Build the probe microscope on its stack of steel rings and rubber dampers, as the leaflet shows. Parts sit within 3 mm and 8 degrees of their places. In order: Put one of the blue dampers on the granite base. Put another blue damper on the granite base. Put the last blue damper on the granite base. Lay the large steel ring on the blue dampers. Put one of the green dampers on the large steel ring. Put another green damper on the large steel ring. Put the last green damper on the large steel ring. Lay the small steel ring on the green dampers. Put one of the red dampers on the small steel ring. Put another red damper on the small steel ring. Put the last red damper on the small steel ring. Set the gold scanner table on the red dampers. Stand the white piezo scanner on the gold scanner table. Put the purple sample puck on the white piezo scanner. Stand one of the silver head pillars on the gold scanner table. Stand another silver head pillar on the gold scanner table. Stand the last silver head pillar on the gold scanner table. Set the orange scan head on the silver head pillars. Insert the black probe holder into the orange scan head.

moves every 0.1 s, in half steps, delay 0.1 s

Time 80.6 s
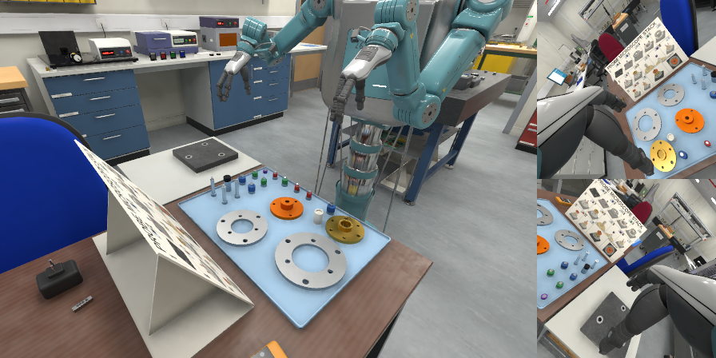C532 R473566490500600500433500426096t515488623i521606624m504606625e505541575 L546549403500600500567500574096t515512623i521394624m504394625e604558438

hold
R500504500 L500504500
R500514500e498510500 L500514500e498514502
R500528500e496524501 L500528500e494530503
R500540500e494536501 L500540500e492542503
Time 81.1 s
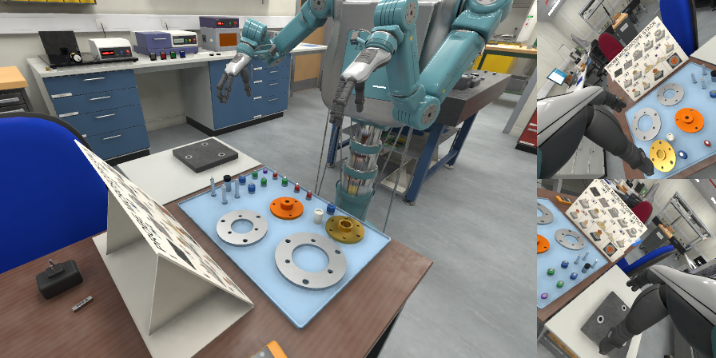C532 R473568490500600500433500426096t515488623i521606624m504606625e505542575 L546552404500600500567500574096t515512623i521394624m504394625e604559438

R498548498e496540503 L498550498e491548509
R500558500e500544502 L500558498e493552521
R500554500e500544502 L500554500e491550522
R500546500e498542500 L500548500502500498500e490546512
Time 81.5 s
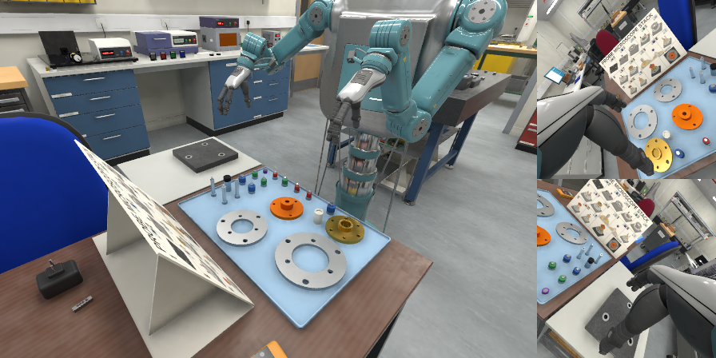C532 R473579490500600500433500426096t515488623i521606624m504606625e505551576 L546563403500600500567500574096t515512623i521394624m504394625e602569440

R500542500e496540501 L498550498e492544503
R500544500e496540501 L495556497502500498500e496548499
R500546500e498542500 L495562497504500497500e498550498
R500544500e498542498 L495560497504500497500e498550498
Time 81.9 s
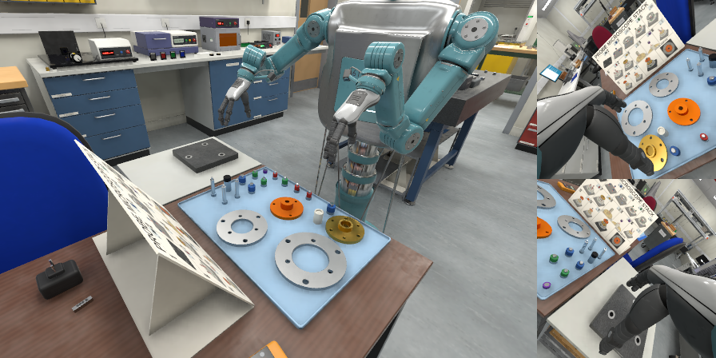C532 R473588490500600500433500426096t515488623i521606624m504606625e504559577 L546574403502600502567498574096t515512623i521394624m504394625e601579442

R500542500e498542498 L497558496504500497500e495548497
R500542500e496542499 L497558496504500497500e495548497
R500546500e498542500 L497560494503500495500e497550496
R500544500e498542500 L495560495503500495500e497548496
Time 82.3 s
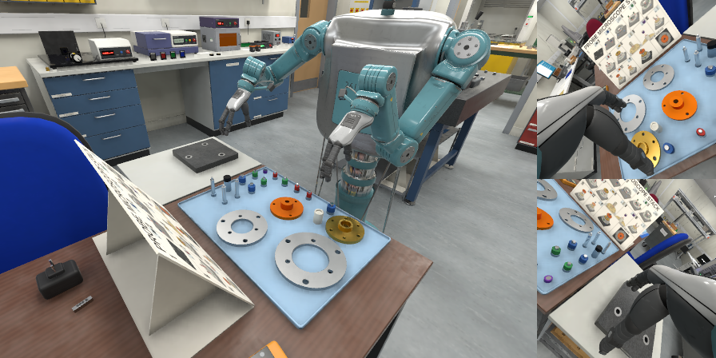C532 R473597490500600500433500426096t515488623i521606624m504606625e504568577 L545587402504600504567494574096t515512623i521394624m504394625e600590441

R500540500e498540500 L495558497e497548496
R500534502e496540499 L498550498504500497500e493546495
R500522502e496532499 L500534498e489538494
Re498518498 L500516498e493518495
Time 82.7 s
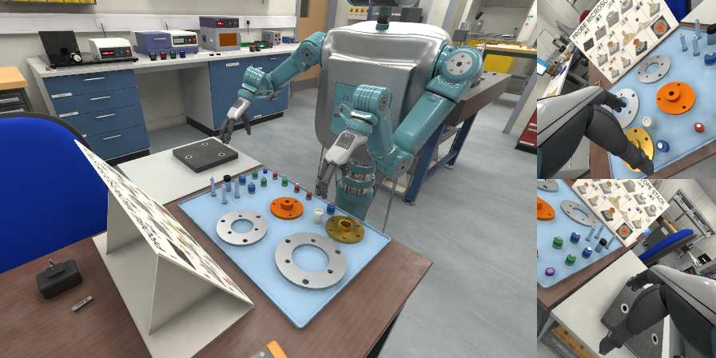C532 R473605490500600500433500426096t515488623i521606624m504606625e504577577 L545598402506600507567491574096t515512623i521394624m504394625e600600440

L500504500
hold
hold
hold
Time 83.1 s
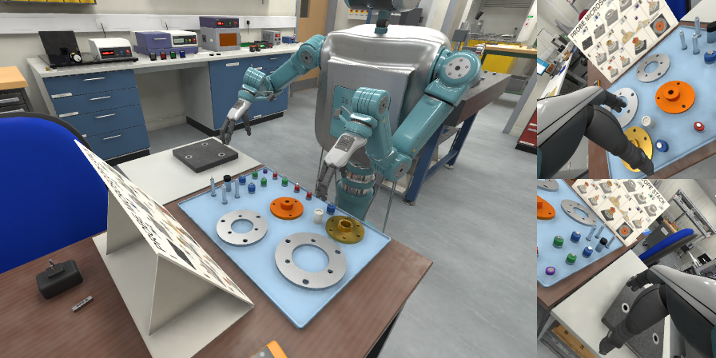C532 R473605490500600500433500426096t515488623i521606624m504606625e503579577 L545599402506600507567491574096t515512623i521394624m504394625e599602440

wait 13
Ri501500500m501500500
Ri502500500m502500500
hold
hold
hold
Ri501500500
hold
R501498496t500503501i501493501m500496500 L501498496
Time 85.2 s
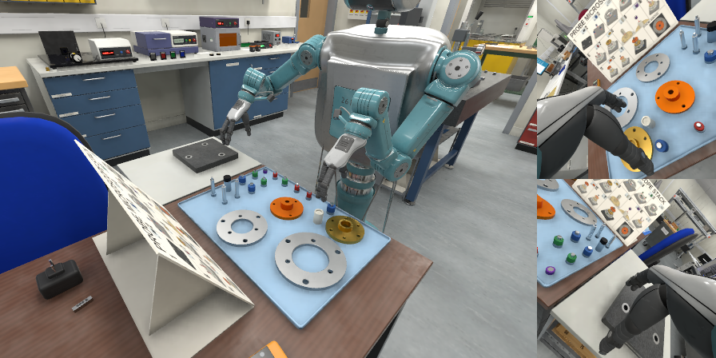C532 R473606490500600500433500426096t515488623i524605624m506606625e503579577 L545599402506600507567491574096t515512623i521394624m504394625e599602440

R504492487500496500500t500509501i500488501m500491500 L503496479500504500500e493496491
R505488479500494500500t500511501i500486501m500488500 L509494462502508498500e488492486
R504486473500492500500t500512500i500488500m500488500 L511492452502510498500e482488485
R505484469500490500500t500511500i500489500m501488500 L515490449502510498500e478486487
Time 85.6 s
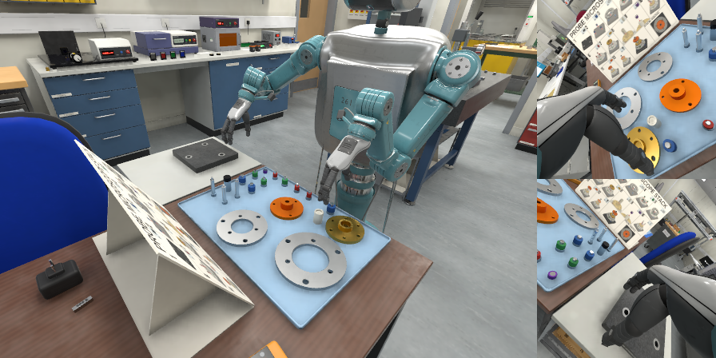C532 R473604487500600500435500424082t515497624i524592626m506596625e501579575 L546598396508599507570489571096t515512623i521394624m504394625e597601438

R507484463500490500500t500512500i500489500m501488500 L522492444502510498500e474484488
R508484456500490500500t500514500i500490500m500488500 L527494439501512496500e470480490
R507484452500488500500i500495500m500495500 L535496436499514496500e465476493
R507488450500488500500t500504500i500497500m500495500 L538498442500512498500e465474493
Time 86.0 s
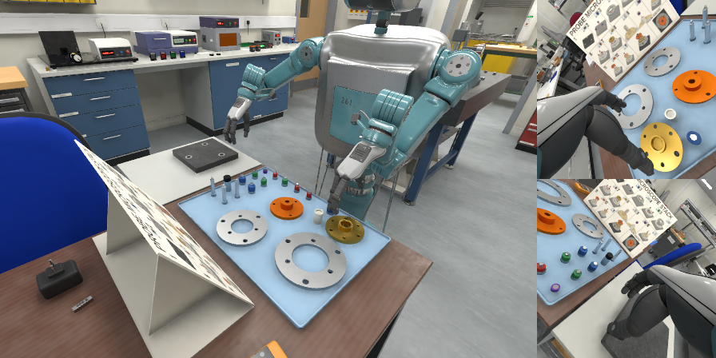C532 R475600479500600500441500420054t515512624i524579626m506582625e494578568 L551596384510599508575487565096t515512623i521394624m504394625e592597435

R508492446500486500500t500498500m500499500 L525500466500508498500e477484495
R509494450500488500500t500505499i500495499m500495499
R506496471t500502500i500499500m500498500
Rt500507499i500497499m500496499
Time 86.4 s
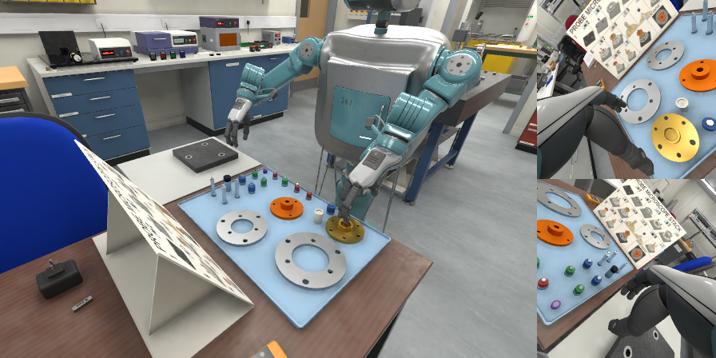C532 R476599469500600501448500415047t515516624i524576625m506578625e489581556 L555596378511599508578486561096t515512623i521394624m504394625e587594434

Rt500499500i500502500m500500501
hold
hold
L502500498
L505504493
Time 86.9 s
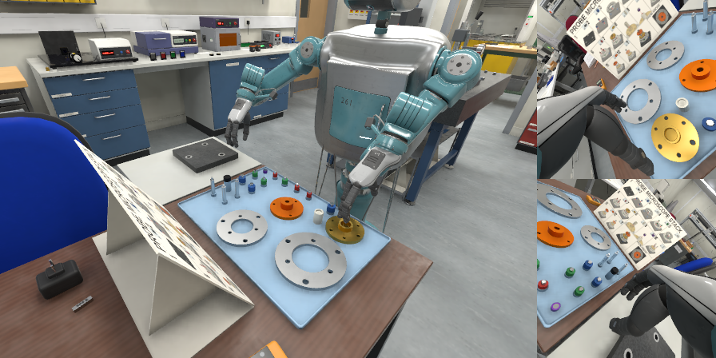C532 R476599468500600500448500415046t515516624i524577625m507578626e489581555 L555596378512599507578486561096t515512623i521394624m504394625e587594435

L510508484496500501500e518508487
L516512473494500501500e533516479
L523516464492502501500e544520471
L530520457490504503500e555524465
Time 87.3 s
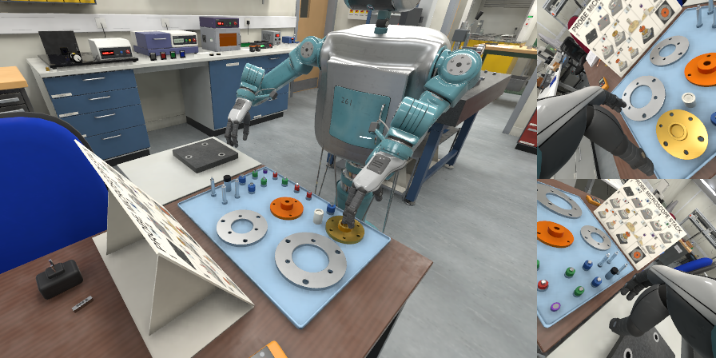C532 R476599468500600500448500415046t515516624i524577625m507578626e489581555 L558598374511599504578488561096t515512623i521394624m504394625e590596432

L535522452490504503500e569526461
L543520449488506504500e580522456
L549518448488508504500e592518454
L555514451490508503500e602512452
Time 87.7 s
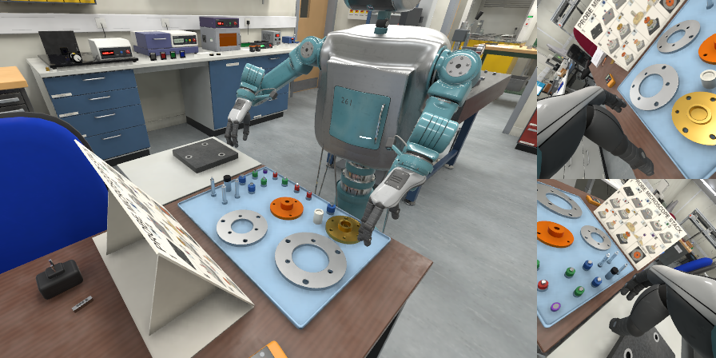C532 R476599468500600500448500415047t515516624i524577625m507578626e489581555 L565602363509600496581495559096t515512623i521394624m504394625e604600424

L558510453490508503500e610504451
L559504459493510505500e614494453
L559498465495512505500e617482456
L558492471499512504500e617470458
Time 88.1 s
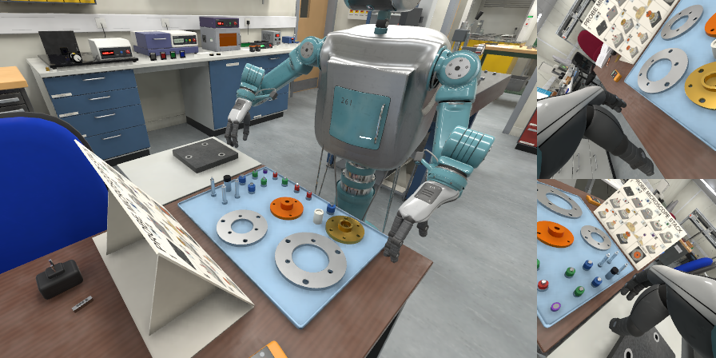C532 R476599468500600500448500415047t515516624i524577625m507578626e489581555 L577604354506599490585500553096t515512623i521394624m504394625e627601414

L556488480501512504500e613460461
L551482486503512504500e606454464
L545478491505510503500e597446469
L540474498509510503500e585440473
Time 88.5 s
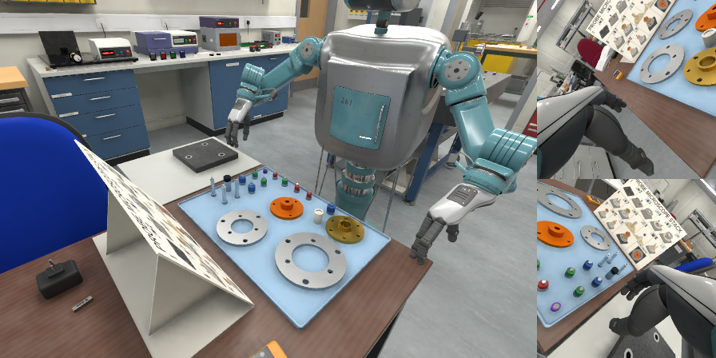C532 R477599468500600500448500415047t515516624i524577625m507578626e489581555 L588601350503599490589502546096t515512623i521394624m504394625e650594405

L535472503509508503500e575438477
L529474504509506503500e564442480
L521476505509506503500e550446484
L515478506509506503500e539452488
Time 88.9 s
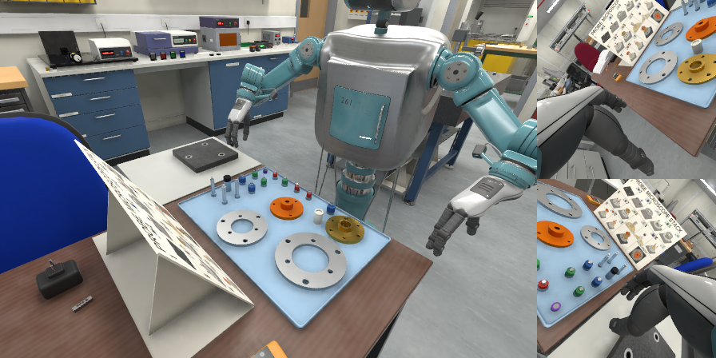C532 R477599468500600500448500415047t515516624i524577625m507578626e489581555 L595595351501600495591501541096t515512623i521394624m504394625e666581400

L513480506506504501500e529460490
L509488505e519472493
L504492501504500499500e512482496
hold
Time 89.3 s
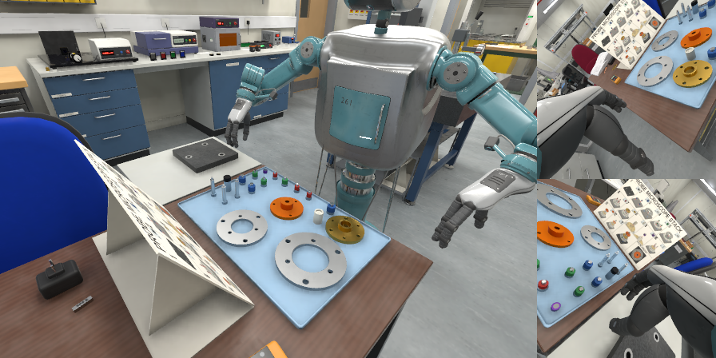C532 R476599468500600500448500415047t515516624i524577625m507578626e489581555 L597592352500600499592500539096t515512623i521394624m504394625e673573398

hold
hold
hold
R502500488500496500500
R504502471500492500500
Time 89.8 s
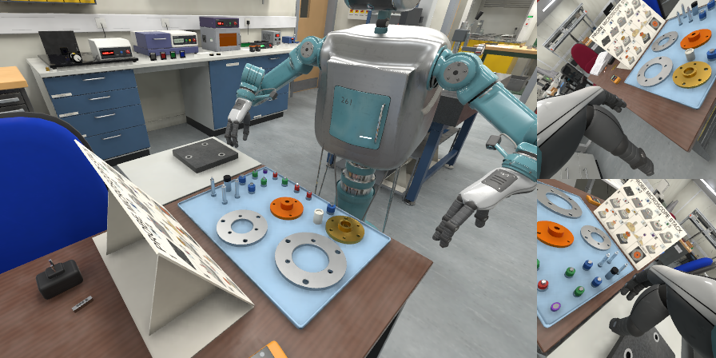C532 R476599468500600500448500415047t515516624i524577625m507578626e489581555 L598592352500600500592500539096t515512623i521394624m504394625e673571398

R506504457498488500500
R509504450498486500500 L500500500
R510506448500486500500
R512510446500486500500
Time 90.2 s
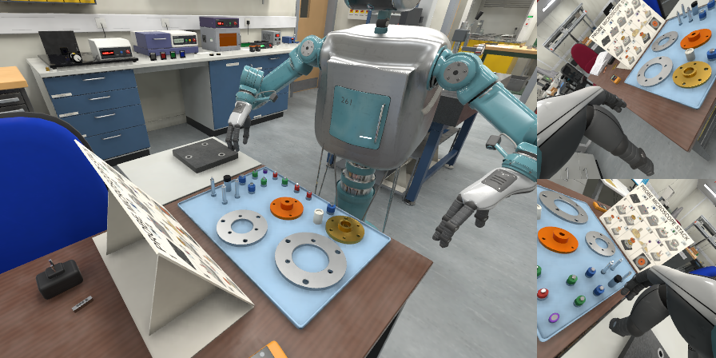C532 R478599460500600500455500411047t515516624i524577625m507578626e488583548 L598592352501600500592499539096t515512623i521394624m504394625e673571398

R510518448500486498500
R509524454498486498500
R507526465498486500500
R506524475498490500500
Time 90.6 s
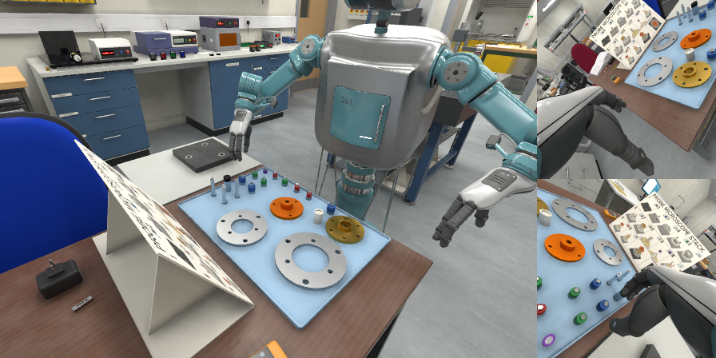C532 R480603450501600500464500407047t515516624i524577625m507578626e487585538 L598591352501600500592499539096t515512623i521394624m504394625e673571398

R504514485500494500500
R501506496
hold
hold
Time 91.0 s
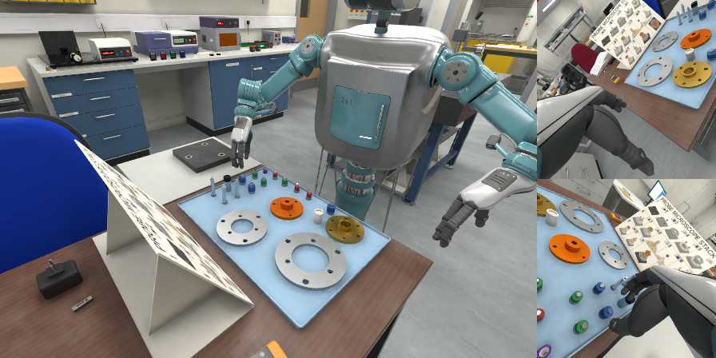C532 R481606446501600500469500405047t515516624i524577625m507578626e488586536 L598591352501600500592499539096t515512623i521394624m504394625e673571398

hold
R497506496498494500500t500501500m500499499
R495516495498486500500t500507500i500497500m500495499
R495524495500480500500t500502500i500498500m500497499
R497528494500478500500t500505500i500498500m500497500
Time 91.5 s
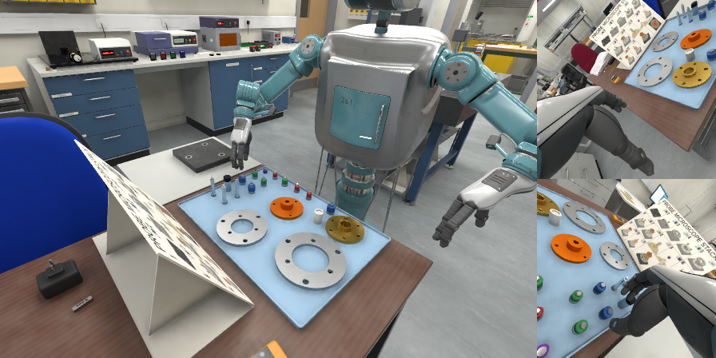C532 R480608446500600499473499404044t515517624i524577625m507576625e488586537 L598591352500600500592500539096t515512623i521394624m504394625e673571398

R499530496500476502500t501514497i499493499m500493498
R500532500500478502500t500502500i500499500m500499500
R498528500500486500500t500497501m500501501
R500522500
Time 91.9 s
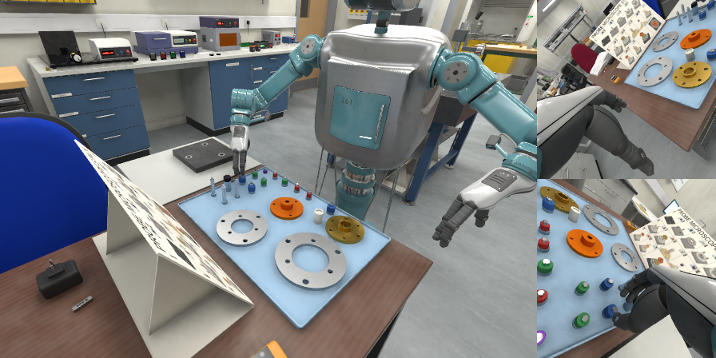C532 R480614445499600500490500401028t516528623i523571625m507570624e488586538 L598591352500600500592500539096t515512623i521394624m504394625e673571398

R500514500
Rm500501500
R500500500
hold
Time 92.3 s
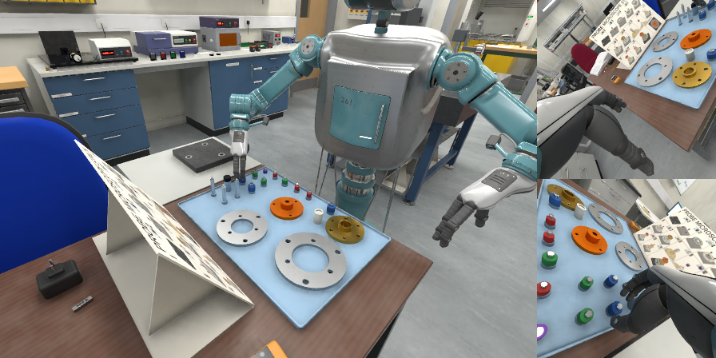C532 R480617445500600500492500400039t515520625i524574625m507574625e489587538 L598591352500600500592500539096t515512623i521394624m504394625e673571398

hold
R500504500
R502508500
R502514500
R502516498
R500516498
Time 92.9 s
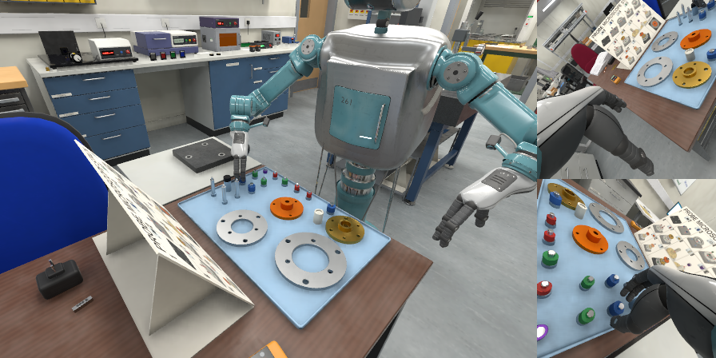C532 R480619445500600500492500400039t515520625i524574625m507574625e489587539 L598591352500600500592500539096t515512623i521394624m504394625e673571398

R500514500
R500510500
hold
hold
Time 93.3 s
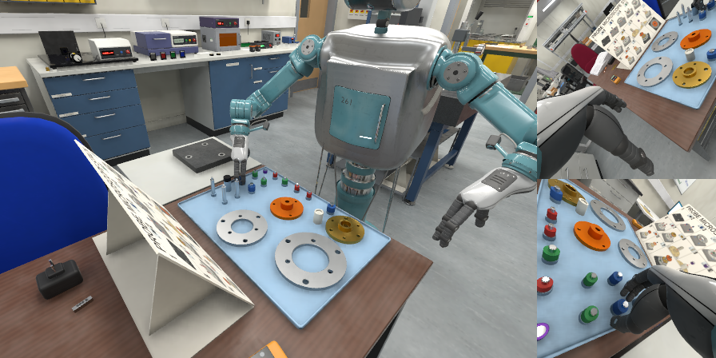C532 R480622445500600500492500400039t515520625i524574625m507574625e490588539 L598591352500600500592500539096t515512623i521394624m504394625e673571398

hold
Rt500506500i500496501m500495500
hold
Rt500506500i500495500m500495500
Rt500505500i500493500m500495500
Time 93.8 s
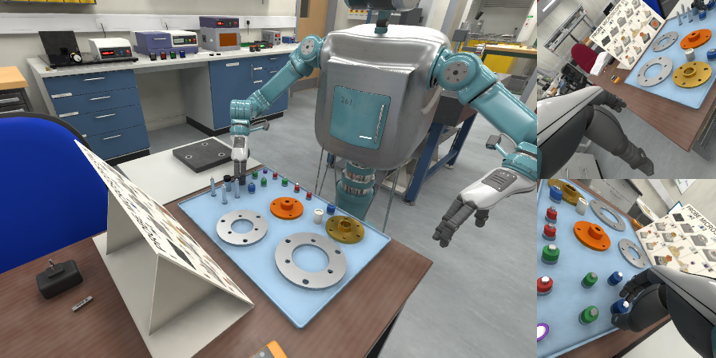C532 R480622445500600500492500400031t515525625i524571626m507570625e490588539 L598591352500600500592500539096t515512623i521394624m504394625e673571398

Rt500505500i500493500m500495500
Rt500505500i500494500m500495500
Rt500505500i500493500m500495500
Rt499500500i500498500m500495500
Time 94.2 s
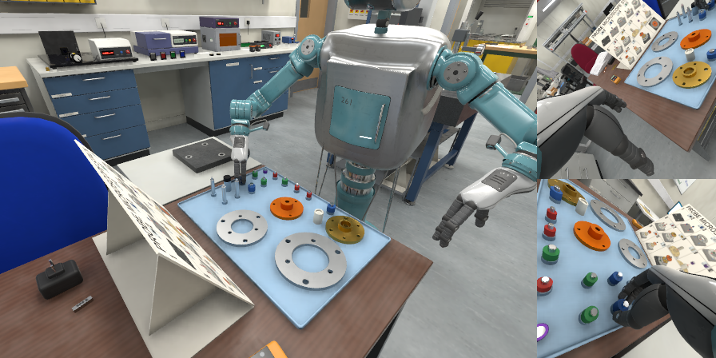C532 R480622445500600500492500400020t515529625i524564626m507565625e490588539 L598591352500600500592500539096t515512623i521394624m504394625e673571398

Rt500502499i500497499m500499499
Rt500509497i499495498m500497498
Rt502517495i499493497m500495497
hold
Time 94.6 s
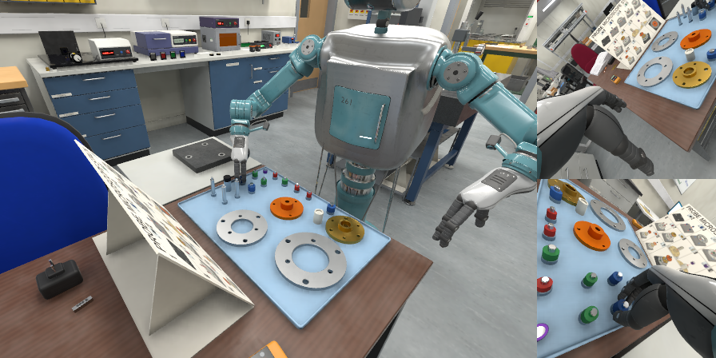C532 R480622445500600500492500400018t515530624i524562626m507563625e490588539 L598591352500600500592500539096t515512623i521394624m504394625e673571398

Ri499493498
R500498500i498492498m499494498
R500486500
R500474498m499493498
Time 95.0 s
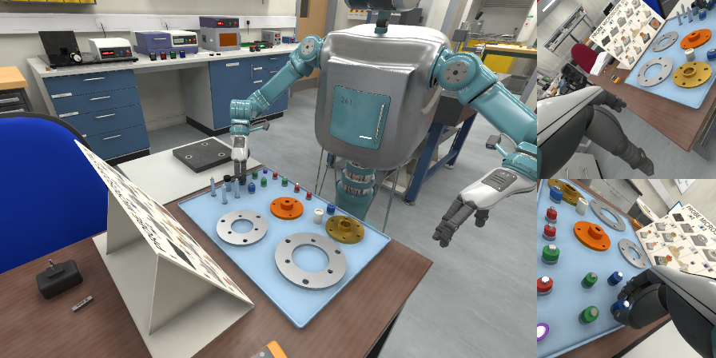C532 R480621445500600500492500400016t515531624i524562626m506563625e490588539 L598591352500600500592500539096t515512623i521394624m504394625e673571398

R500466500t502515495
R500464500i499491497
R498458502t502516495m500493497
R495456505
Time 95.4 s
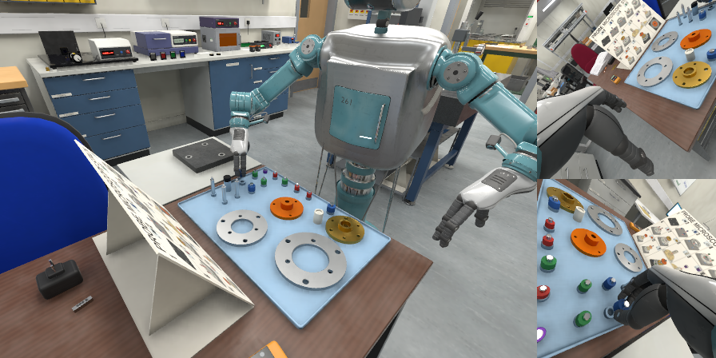C532 R480614445500600499492499400016t515531624i524562626m506563625e488586538 L598591352500600500592500539096t515512623i521394624m504394625e673571398

R480462515500506500500t502516495
R467472523500512500500t502517495i498491497
R458480529500514500500
R452484531500516500500m500492497
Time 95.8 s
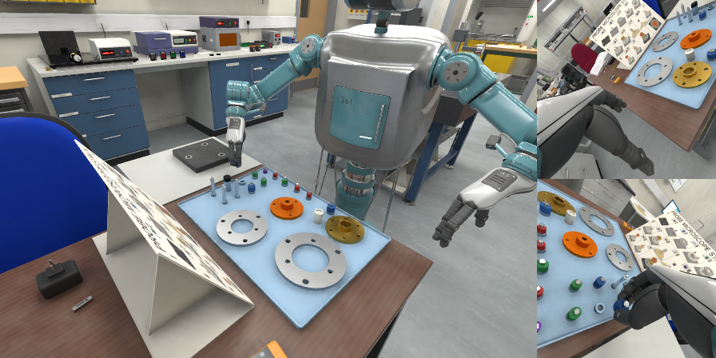C532 R475607448500600499486499401016t515531624i524562625m506562625e486583539 L598591352500600500592500539096t515512623i521394624m504394625e673571398

R450490534500516500500t502518494
R448494534500516500500i498490497
R448496534500516500500
R448496534500518500500
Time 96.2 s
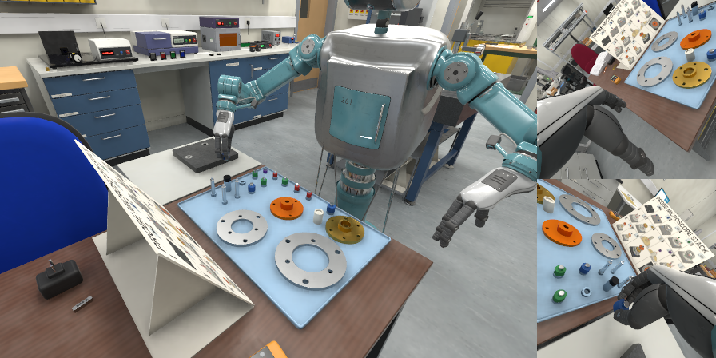C532 R465605455500600499475499403016t515531624i524562625m507562625e484580545 L598591352500600500592500539096t515512623i521394624m504394625e673571398

R446498534500518500500
R447500536502518500500
R447502536502516500500
R447502536500516502500
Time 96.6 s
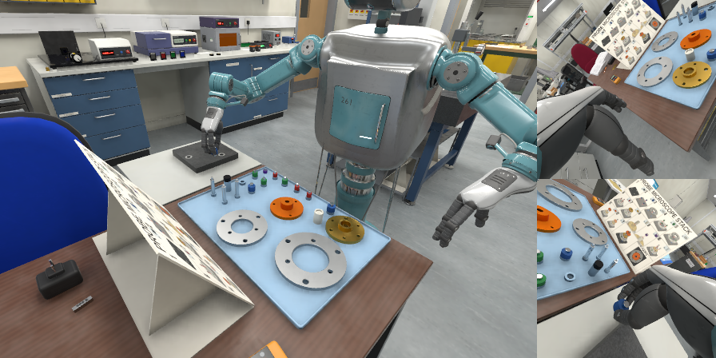C532 R454605463500600500463500407016t515531624i524562626m507562625e484577550 L598591352500600500592500539096t515512623i521394624m504394625e673571398

R446502534500518502500
R448504534500518500500
R448504534500516500500
R450506534500516500500
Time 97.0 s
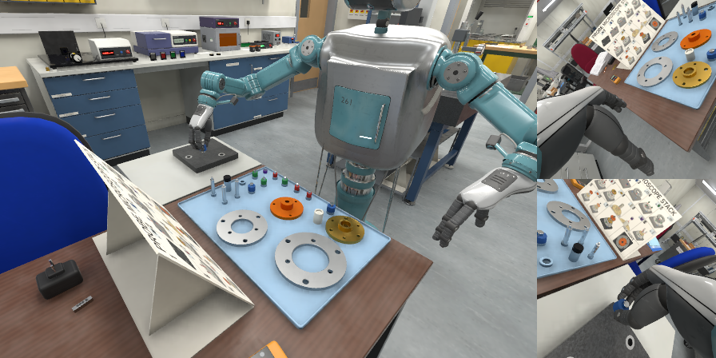C532 R443605470500600500452500412016t515531624i524562626m507562625e483574554 L598591352500600500592500539096t515512623i521394624m504394625e673571398

R454506533500514500500
R456508531500514500500
R458510529500514502500
R463514526500512502500
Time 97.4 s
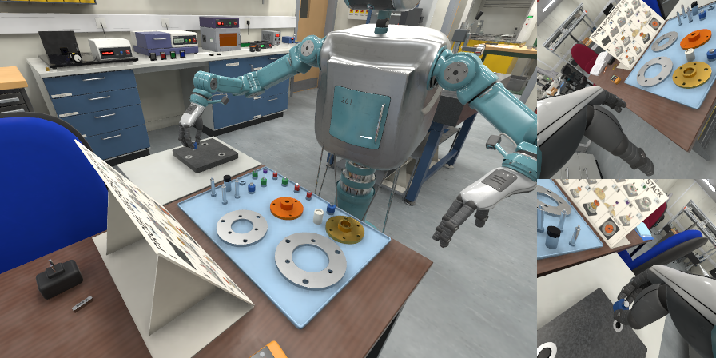C532 R433607477500600499443500418016t515531624i524562626m507562625e483573557 L598591352500600500592500539096t515512623i521394624m504394625e673571398

R471520521
R478528515
R483530511
R489528508
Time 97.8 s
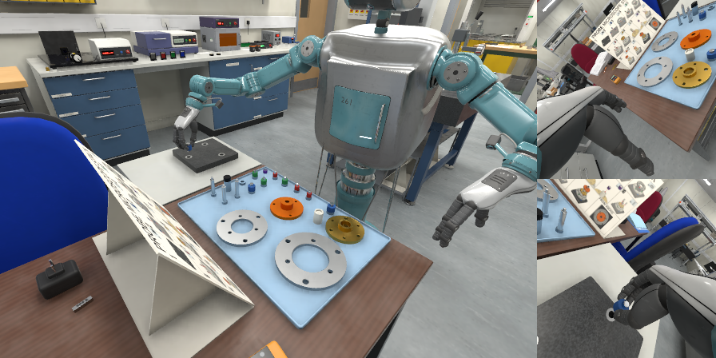C532 R427612481500600500440499420016t515531624i524562626m507562625e484573558 L598591352500600500592500539096t515512623i521394624m504394625e673571398

R495516505
hold
R500500500
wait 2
R500502500
R500504498t503518494m499492496
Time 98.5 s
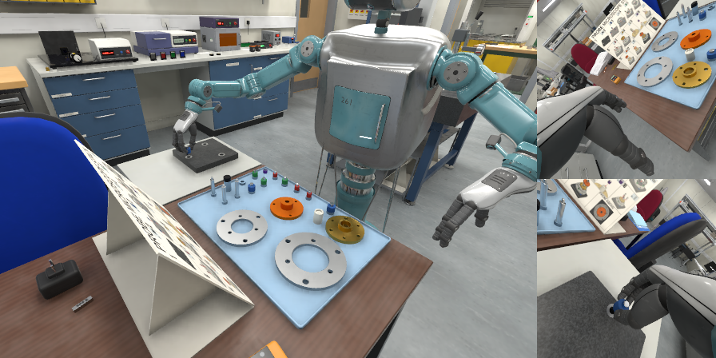C532 R426614482499600500440499420016t515531624i524562626m507562625e484574557 L598591352500600500592500539096t515512623i521394624m504394625e673571398

R502506498
R502506498
R502508500
R500508500
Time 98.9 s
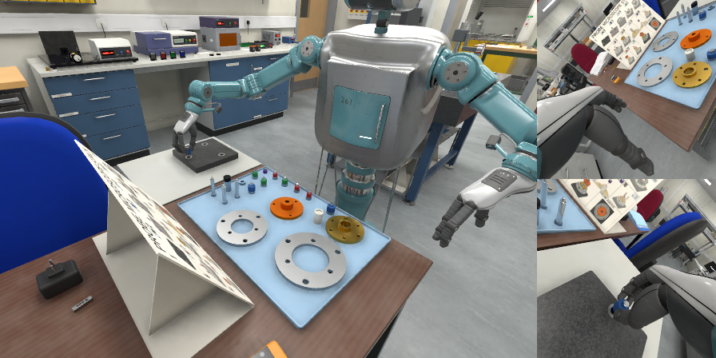C532 R426615481499600500440499420016t516531624i524562626m506562625e485574557 L598591352500600500592500539096t515512623i521394624m504394625e673571398

R500506500
R500506500
R500506502
R500506502
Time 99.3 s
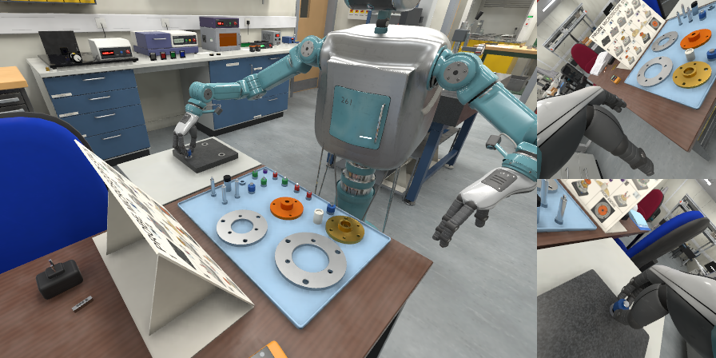C532 R426617481499600500440499420016t516531624i524562626m506562625e485575557 L598591352500600500592500539096t515512623i521394624m504394625e673571398

R500506500
R500506500
R500506500
R500506500
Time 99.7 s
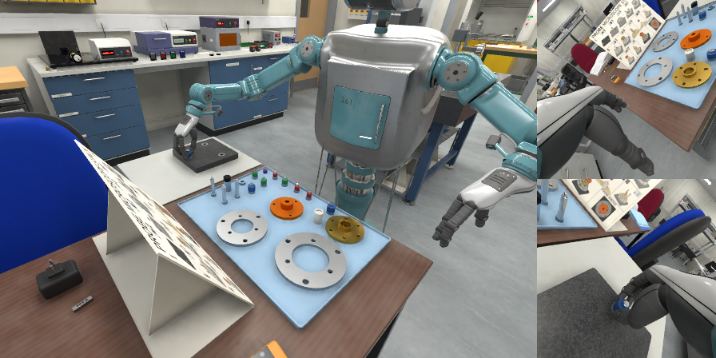C532 R426618481499600500440499420016t516531624i524562626m506562625e485575557 L598591352500600500592500539096t515512623i521394624m504394625e673571398

R500508500
R500508500
hold
hold
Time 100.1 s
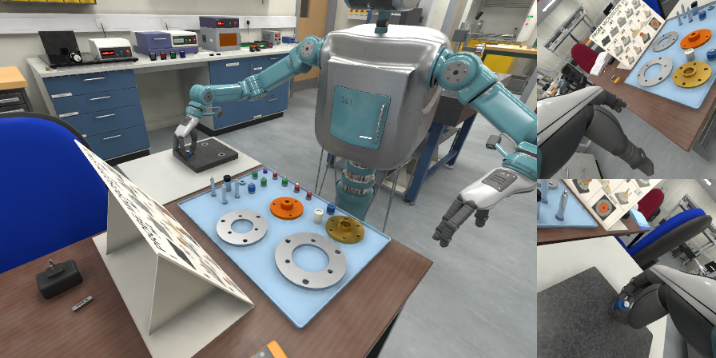C532 R426619481499600499440499420016t516531624i524562625m506562624e486576557 L598591352500600500592500539096t515512623i521394624m504394625e673571398

R500500500
hold
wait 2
Rt501511497i499494498m500496499
Rt500502500i500499500m500499500
